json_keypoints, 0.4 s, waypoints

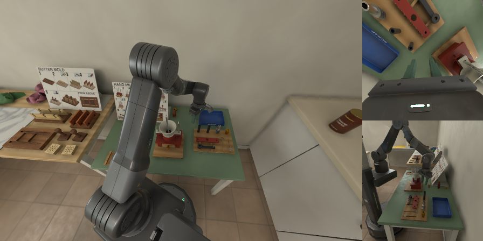R 36 -565 157, 2 11 -99, 22 97 11, 34. Base. Head -61 50. Camera -134 -70 775, 31 -56 -77, -88 -48 0
{"arm": {"points": [32.6, -578.6, 276.6, 29.6, -591.4, 154.3, 41.4, -539.1, 160.5]}, "base": [0.0, 0.0, 0.000], "head": [-1.066, 0.880]}

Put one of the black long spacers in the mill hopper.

{"arm": {"points": [1.9, -590.8, 248.4, -4.7, -616.7, 128.4, 9.7, -564.7, 128.5]}, "base": [-0.3, 0.0, 0.000], "head": [-1.063, 0.879]}
